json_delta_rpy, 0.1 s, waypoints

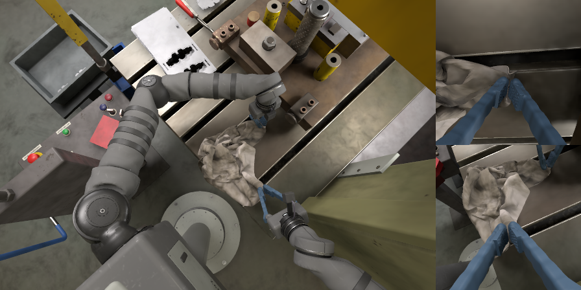R 370 16 145, 16 60 -79, 96 -27 -1, 2. L 560 193 15, -4 -15 -99, 97 -25 0, 2. Camera 259 110 947, 13 14 -98, 74 -68 0

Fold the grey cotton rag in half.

{"right": {"position": {"x": 0.0, "y": 0.3, "z": 0.2}, "rotation": {"roll": -0.1, "pitch": -0.1, "yaw": 0.1}, "grip": 0.03}, "left": {"position": {"x": -0.9, "y": 0.4, "z": -4.8}, "rotation": {"roll": 0.1, "pitch": -0.1, "yaw": 0.4}}}
